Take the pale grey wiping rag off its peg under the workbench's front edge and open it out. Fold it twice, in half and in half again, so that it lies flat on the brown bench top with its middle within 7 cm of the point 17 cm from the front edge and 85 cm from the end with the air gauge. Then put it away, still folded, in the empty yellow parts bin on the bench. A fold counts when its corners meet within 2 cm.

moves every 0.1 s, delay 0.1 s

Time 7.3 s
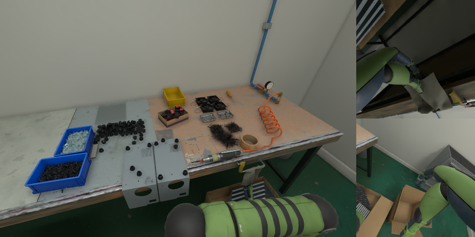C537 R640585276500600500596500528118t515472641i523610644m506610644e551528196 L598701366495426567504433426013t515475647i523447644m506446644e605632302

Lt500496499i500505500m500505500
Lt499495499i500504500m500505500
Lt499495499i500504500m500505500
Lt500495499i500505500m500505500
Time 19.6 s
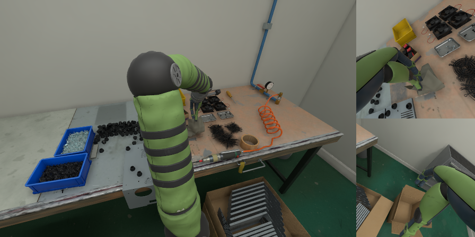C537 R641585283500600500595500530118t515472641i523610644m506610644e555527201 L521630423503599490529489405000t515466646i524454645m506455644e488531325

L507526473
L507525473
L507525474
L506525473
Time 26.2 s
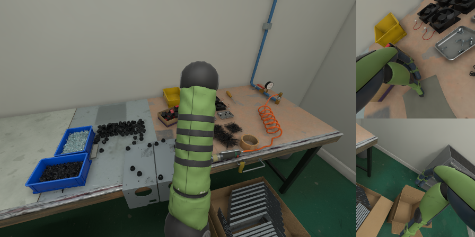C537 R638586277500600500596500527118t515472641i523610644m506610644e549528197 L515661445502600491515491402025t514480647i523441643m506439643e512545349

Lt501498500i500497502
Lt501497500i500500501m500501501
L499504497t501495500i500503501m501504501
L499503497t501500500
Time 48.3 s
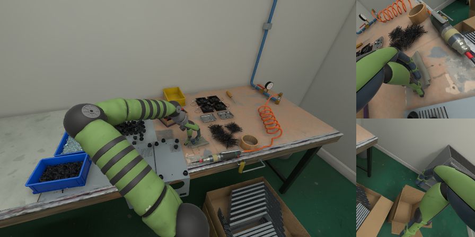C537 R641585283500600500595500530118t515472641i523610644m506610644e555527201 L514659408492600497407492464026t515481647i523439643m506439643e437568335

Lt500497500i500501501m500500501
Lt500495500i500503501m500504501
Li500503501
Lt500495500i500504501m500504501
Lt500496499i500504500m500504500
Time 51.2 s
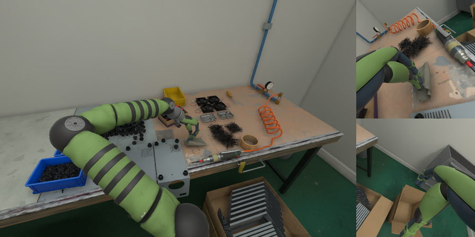C537 R641584283500600500595500530118t515472641i523610644m506610644e555527201 L514649408506600502407506463000t515466646i523457643m506454643e429574328

L500499499
hold
L500500499
L500508501499500504500
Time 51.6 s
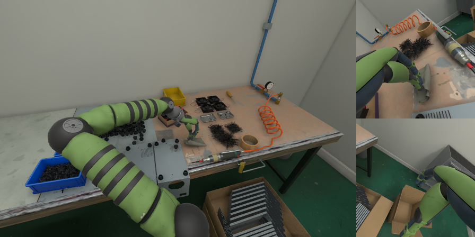C537 R641584283500600500595500530118t515472641i523610644m506610644e555527201 L514648408507600502407507463000t515466646i523457643m506454643e428574328

L499517503497500508500
L499522504497500510500e518488518
L499521503497500509500
L499517502498501507500
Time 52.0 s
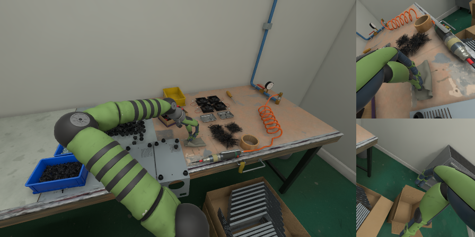C537 R641585283500600500595500530118t515472641i523610644m506610644e555527201 L514653409500600499407499463000t515466646i523457643m506454643e432571332

L499514501499500505500
L499509500499500503500
hold
L500501498500500501500
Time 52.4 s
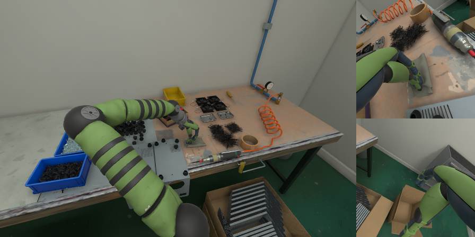C537 R641585283500600500595500530118t515472641i523610644m506610644e555527201 L513659410493600497407492464000t515466646i523457643m506454643e436569336

hold
hold
hold
Lt501496500i500499499m500499499
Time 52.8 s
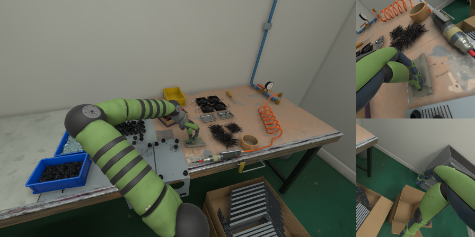C537 R641585283500600500595500530118t515472641i523610644m506610644e555527201 L513659410492600497407491464000t515465646i523457643m506454643e436569336

Lt500507501i500489500m500490500
Lt500515501i501482501m500485501
Lt500516501i500484501m500485501
Lt500515500i500488501m500488501
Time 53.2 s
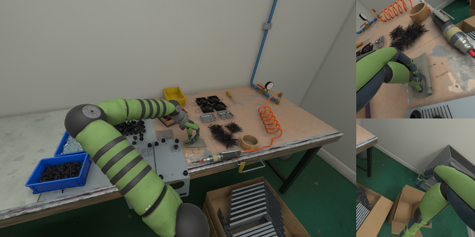C537 R641585283500600500595500530118t515472641i523610644m506610644e555527201 L513659410492600497407491464015t515473647i523444643m506444643e437568336

Lt500510499i500491501m500491501
Lt500503500m500493502
Lt500499500
Lt500494501i500501501m500500501
Lt501491500i500504499m500502500
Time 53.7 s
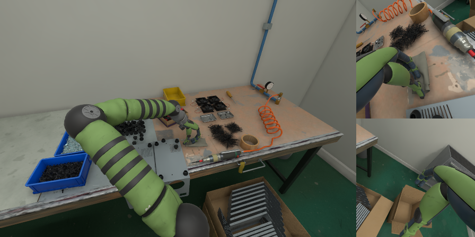C537 R641585283500600500595500530118t515472641i523610644m506610644e555527201 L513659410492600497407492464033t515484647i523437643m506436643e436569336

Lt501490500i500505499m500502500
Lt500492500i500505499m500503500
Lt500496500m500503501
Lt500499500i500502501
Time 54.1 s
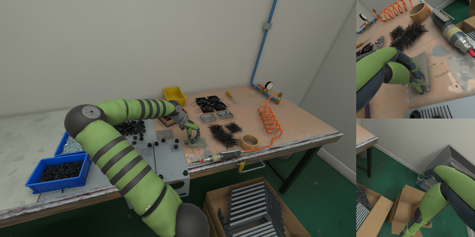C537 R641585283500600500595500530118t515472641i523610644m506610644e555527201 L513659409492600497407492464018t515474647i523442642m506439642e436569336

Lm500501501
Lt500501500m500501501
L499496499t500502500i500498501m500499501
L499490499500501500500t500505500i500495501m500496501
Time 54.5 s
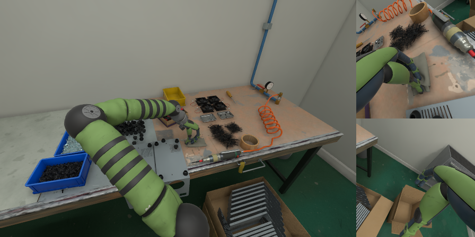C537 R641585283500600500595500530118t515472641i523610644m506610644e555527201 L513659409492600497407491464015t515474647i523444643m506442642e436569336

L497488499501505498500t500508500i500493501m500494501
L496490498501510495500t500507500i500494501
L495498498501511494500m500497500
L496505499501509495500
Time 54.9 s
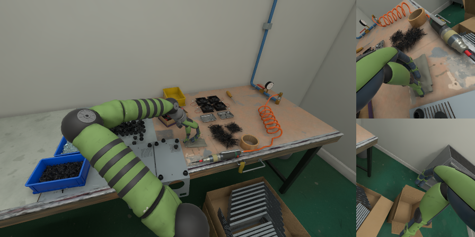C537 R641585283500600500595500530118t515472641i523610644m506610644e555527201 L512656409495600498405495471030t515481647i523437644m506437644e434571335

L498510499501506497500
L499511499
L500509499
L500504499
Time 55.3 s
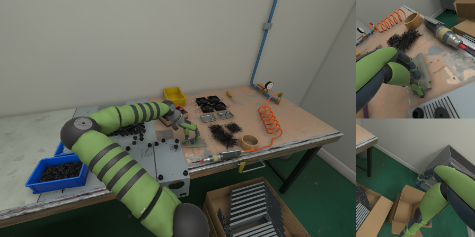C537 R641584283500600500595500530118t515472641i523610644m506610644e555527201 L512659409499600500403499477031t515483647i523436644m506436643e429579335

Li501499500
hold
Lm500499501
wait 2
Lt500496500i500504500m500503501
Lt500495500m500504501
Li500504500m500504500
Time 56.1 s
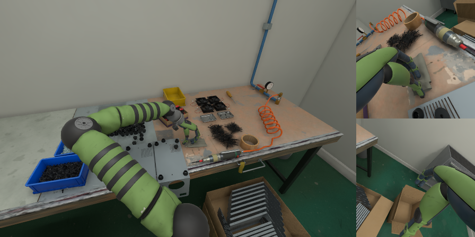C537 R641585283500600500595500530118t515472641i523610644m506610644e555527201 L512659410499600500403499477030t515483647i523437643m506437643e429579336

Lt500495500i500504501m500504501
Lt500495500i500504501m500504501
Lt500495500i500505500m500504501
Lt500495500i500505500m500504500
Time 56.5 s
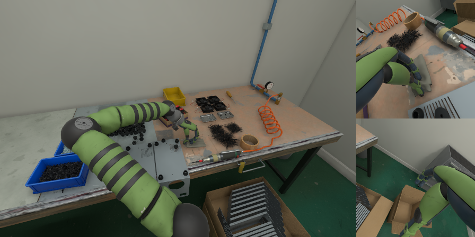C537 R641585283500600500595500530118t515472641i523610644m506610644e555527201 L512659410499600500403499477020t515478647i523444644m506443643e429579336

Lt500495500i500505500m500504500
Lt500495500i500505500m500504501
Lt500495500i500505500m500504501
Lt500495500i500505500m500504501
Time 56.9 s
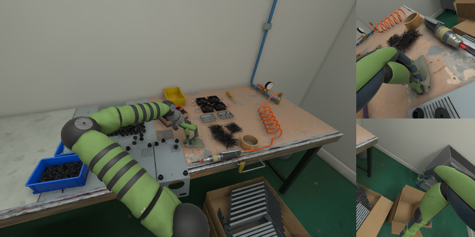C537 R641585283500600500595500530118t515472641i523610644m506610644e555527201 L512659410499600500403499477011t515475646i523450644m506449643e429579336

Lt500495500i500505500m500504500
Lt501500500i500505500m500505500
Li500506500m500505500
Li500500499m500504500
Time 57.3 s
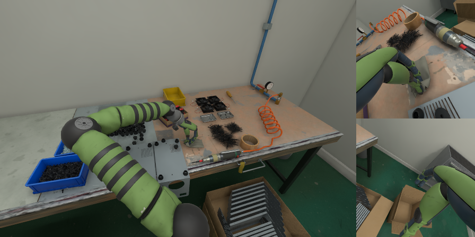C537 R641585283500600500595500530118t515472641i523610644m506610644e555527201 L512659410499600500403499477005t514475646i523455644m506454643e429580336

Lt500499500i499501499m500499500
Lt500494500i499503498m500500499
Lt501491500i498506498m500502499
Lt501489500i498507497
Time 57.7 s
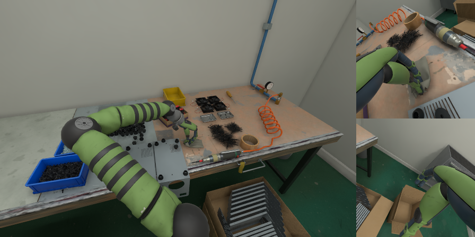C537 R641585283500600500595500530118t515472641i523610644m506610644e555527201 L512659410499600500403499477005t514476646i523456644m506455643e429579336

hold
hold
L500494499500500498500
L500484499501500496500
L501475499501500494500
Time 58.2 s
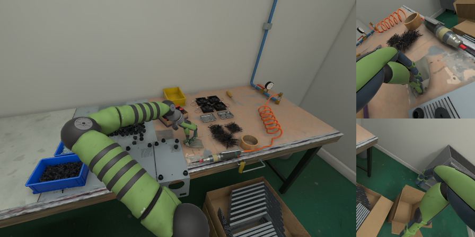C537 R641585283500600500595500530118t515472641i523610644m506610644e555527201 L512658409500600500403500477003t514474646i523457643m506456643e429580336

L501470499502500493500t501490500
L501470499501500493500
L501473500501500494500
L501481500501499496500
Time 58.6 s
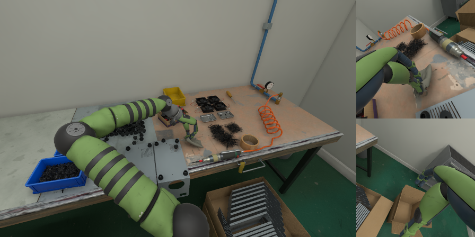C537 R641584283500600500595500530118t515472641i523610644m506610644e555527201 L513648409508600502403508478003t514474647i523457644m506456643e426581332

hold
L500497499500500499500
hold
hold
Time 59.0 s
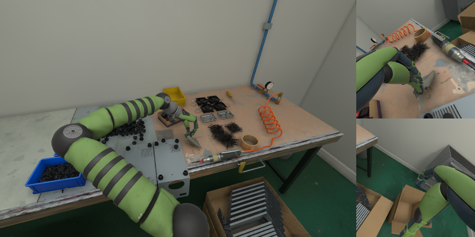C537 R641584283500600500595500530118t515472641i523610644m506610644e555527201 L513645410510599503403511477003t514474647i523457644m506456643e425582331

hold
L500487502501495500500
L499474506502489499500
L497461510503483498500
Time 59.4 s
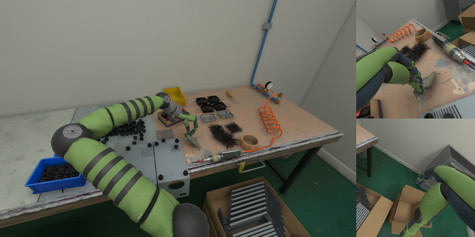C537 R641584283500600500595500530118t515472641i523610644m506610644e555527201 L513643410511599503404511474003t514474647i523457644m506456643e425581330

L496456514504480498500e509470478
L496458519505479498500e513468480
L496464523505479497500e517467484
L495473528505479497500e520467489
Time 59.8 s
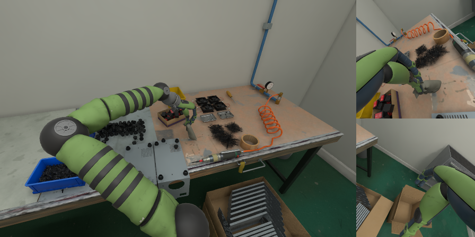C537 R641584283500600500595500530118t515472641i523610644m506610644e555527201 L511628416511599511413515453002t514474646i523457644m506456643e429570323

L494481532504478497500e524468494
L493486535504478498500
L493488537505478498500
L493489537505478498500m500503499
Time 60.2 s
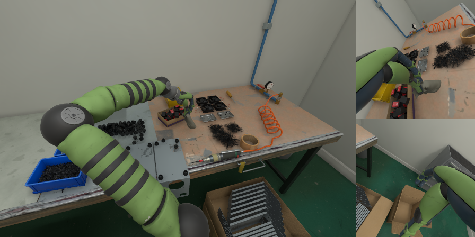C537 R641584283500600500595500530118t515472641i523610644m506610644e555527201 L509622429510598518429520432002t514474646i523457644m506456643e437559321

L493489537505478497500
L493489537505479498500t502490500
L493489538505479498500
L493490539505478498500i498507498
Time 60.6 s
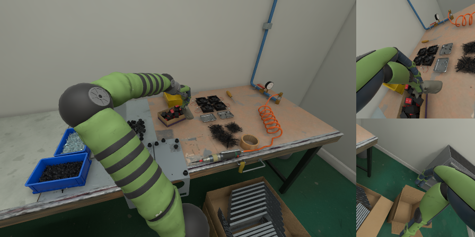C537 R641584283500600500595500530118t515472641i523610644m506610644e555527201 L506618443507596526450526417002t514474646i523457644m507456643e451547322

L493492540505478498500
L493495536505481498500t502490500i498507497
L493497533504484499500
L493498530503486499500t502489500
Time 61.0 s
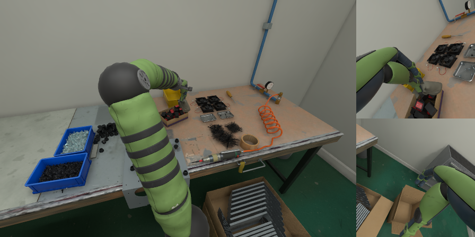C537 R641584283500600500595500530118t515472641i523610644m506610644e555527201 L502616457503595532473531409002t514474646i523458644m507456644e472538328

L495498524503489499500i498507497
L497498516502492499500
L497498510502494500500
L497499508501496500500m499503499
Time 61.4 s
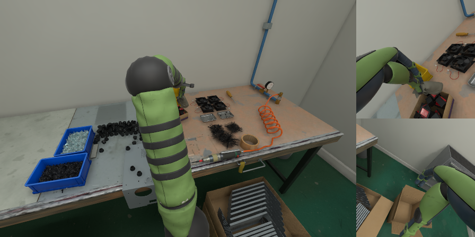C537 R641584283500600500595500530118t515472641i523610644m506610644e555527201 L500615465500594534485534407001t514473646i524458644m507456644e484536334

L498499507501496500500
L498499507501496500500
L498499507502496500500m500503498
L497498508502496500500
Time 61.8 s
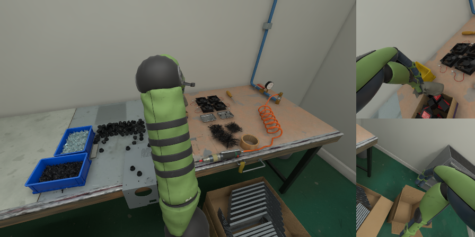C537 R641584283500600500595500530118t515472641i523610644m506610644e555527201 L500616469498594535490535407001t514473646i524458644m506456644e489536337

L497498508501496500500
L497498507501496500500
L497499507501496500500
L497499508501496500500
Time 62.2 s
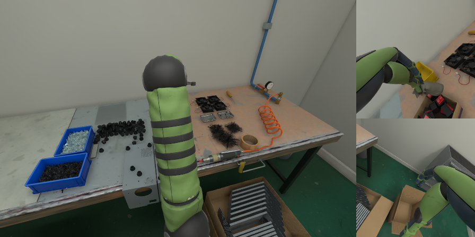C537 R641584283500600500595500530118t515472641i523610644m506610644e555527201 L499616472497593536495536407001t514473646i524458644m506456643e492537339

L496499512501494499500
L495499516502493499500
L495499518502492499500
L495498518502492499500
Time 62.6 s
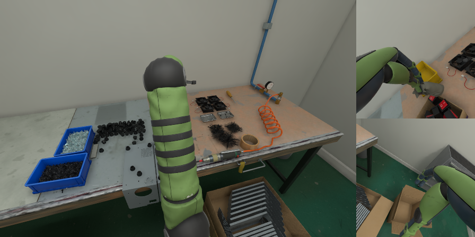C537 R641584283500600500595500530118t515472641i523610644m506610644e555527201 L497616477495593537501537407001t514473646i524458644m506456643e492539343

L496498519502492499500e491512517
L494499528503488499500e485521525
L491500540504484499500e479533537
L489503550504483498500e475547547
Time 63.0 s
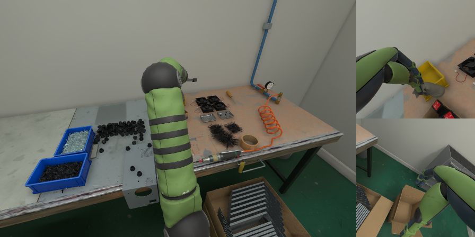C537 R641585283500600500595500530118t515472641i523610644m506610644e555527201 L496616485492592538513539409001t513473646i524458644m506456643e489544349

L487505554504485498500e475557551
L485508554503490499500e478565551
L484511553e488567548
L485512547501498500500
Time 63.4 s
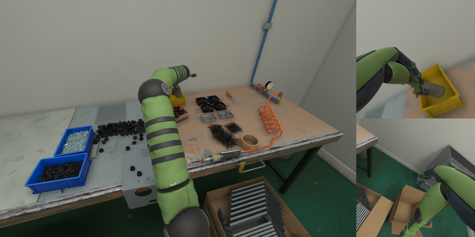C537 R641584283500600500595500530118t515472641i523610644m506610644e555527200 L490618505487591540529542414001t513473646i524458644m506456643e479562366

L488511538
L493507524
L497502511
hold
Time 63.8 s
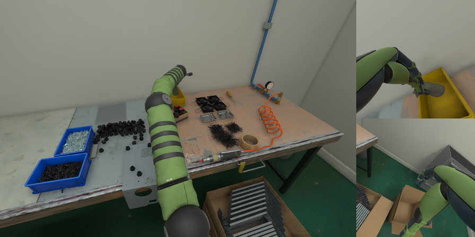C537 R641584283500600500595500530118t515472641i523610644m506610644e555527200 L486623517487591539530541414001t513473646i524458644m506456643e480581378

hold
L500498499501500500500
hold
hold
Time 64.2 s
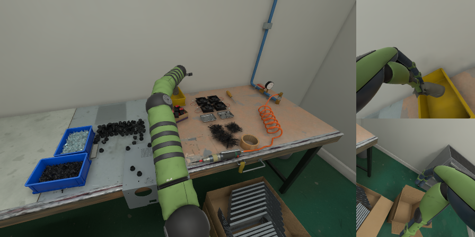C537 R641584283500600500595500530118t515472641i523610644m506610644e555527200 L486622518486591540529542414001t513473646i524458644m506456643e481582378

hold
hold
L495506508502500500500
L491513518504500501500
L486520526505500502500e509541519
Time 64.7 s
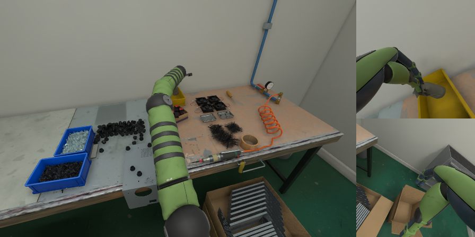C537 R641584283500600500595500530118t515472641i523610644m506610644e555527200 L485623519486590541530544415001t513473646i524458644m506456643e481582379

L486522527505500502500
L488523521505500501500
L492524514504500501500
L496523504502500501500
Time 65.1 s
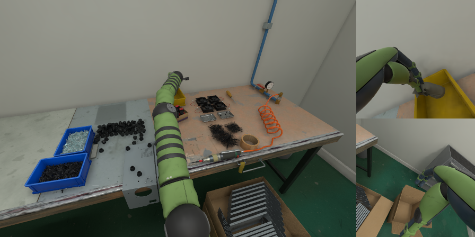C537 R641584283500600500595500530118t515472641i523610644m506610644e555527200 L481632528485587546529548417001t513473646i524458644m506456643e484596385

L500523495500500500500
L502520488497500499500
L504518483495500498500
L505517482494500498500
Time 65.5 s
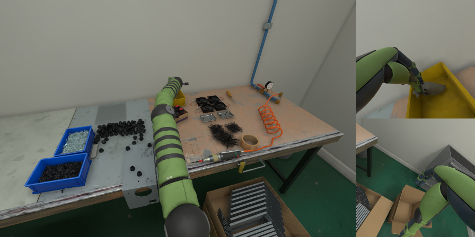C537 R641584283500600500595500530118t515472641i523610644m506610644e555527200 L481640527485588545528548417001t513473646i524458644m506456643e483599385

L505517482493500498500
L505516485492500497500
L504516488491500497500
L503517490491500497500
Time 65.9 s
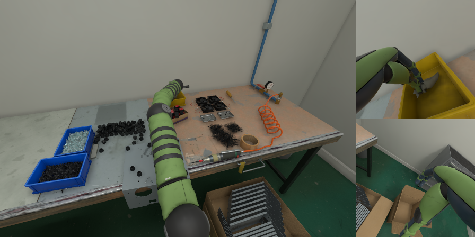C537 R641584283500600500595500530118t515472641i523610644m506610644e555527200 L483647521487592537530539413001t513473646i524458644m506456643e479596384

L503516492491500497500
L501515495492500497500
L500514497493500498500
L499509498495500499500
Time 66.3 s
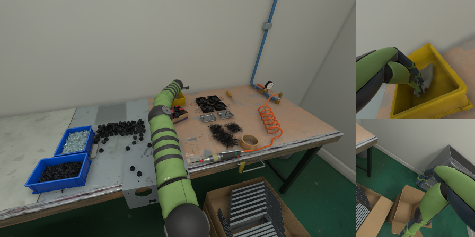C537 R641584283500600500595500530118t515472641i523610644m506610644e555527200 L484653519491596527531529409001t513473646i524458644m506456643e480600385

hold
hold
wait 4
Lt502493500i498501498m500498499
Lt502499500i500491499m500490500
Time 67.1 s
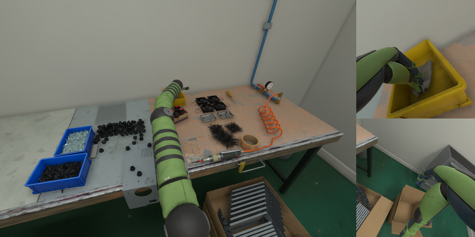C537 R641584283500600500595500530118t515472641i523610644m506610644e555527200 L484655518491597524531526409001t513473646i524458644m506456643e481603386

Lt502503500i500485500m500486501
Lt501506500i500485500m500488501
Lt500505500i499491500
Lt500502500m500498500
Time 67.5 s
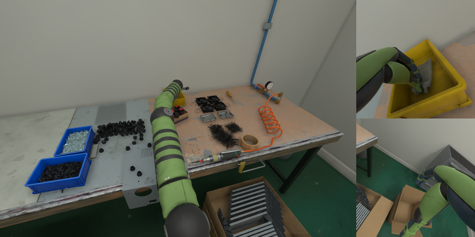C537 R641584283500600500595500530118t515472641i523610644m506610644e555527200 L484655518491597524531526409017t515475646i524444644m506443644e481603386

hold
hold
L500499498
L500499497
L500498497
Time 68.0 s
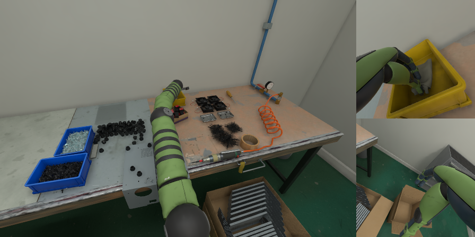C537 R641584283500600500595500530118t515472641i523610644m506610644e555527200 L484656518491597524531526409021t515477647i523441643m506441644e481603386

L500498497
L501498496
hold
L500498497
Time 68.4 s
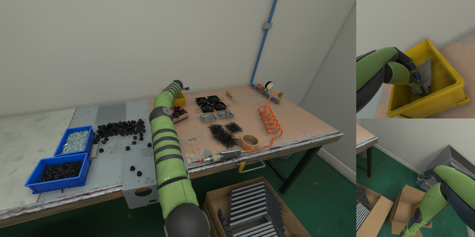C537 R641584283500600500595500530118t515472641i523610644m506610644e555527200 L484656517491597524531526409021t515477647i523441643m506441644e480602385

hold
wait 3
L500490498
L500481497
L500473497501500500500
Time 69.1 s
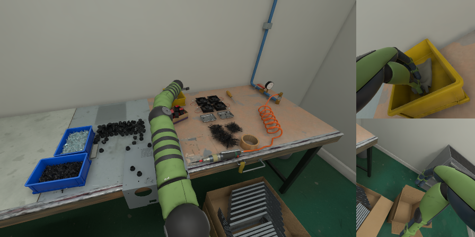C537 R641584283500600500595500530118t515472641i523610644m506610644e555527200 L484655517491597524531526409021t515477647i523441643m506441644e480601385

L500471497502500500500
L500465497503500500500
L500459495504500501500
L500453492504500501500
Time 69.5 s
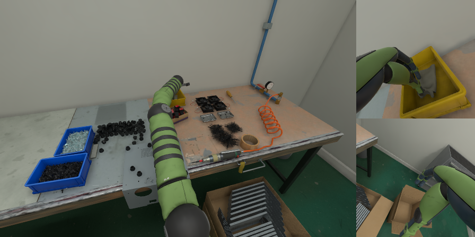C537 R641584283500600500595500530118t515472641i523610644m506610644e555527200 L485645517491596526531527409021t515477647i523441643m506441644e480596384

L500453488
L499459487
L499468488
L499481492
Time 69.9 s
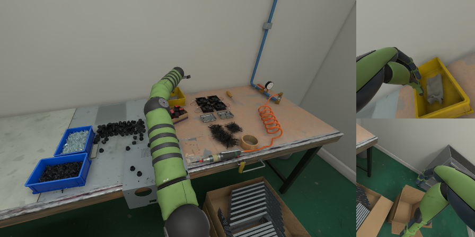C537 R641584283500600500595500530118t515472641i523610644m506610644e555527200 L485630514490595529531531410021t515477647i523441643m506441644e478586380

hold
L500497498
hold
hold
hold
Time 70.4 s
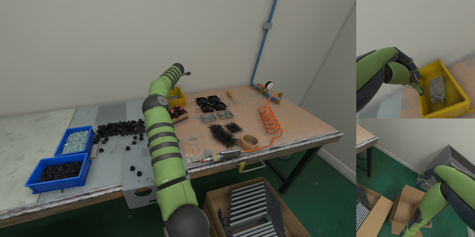C537 R641584283500600500595500530118t515472641i523610644m506610644e555527200 L485625512490595529531531410021t515477647i523441643m506441644e477583378

L497509505501500500500
L494520512502500501500
L492533521503500501500
L491539525503500501500
L491540524503500501500
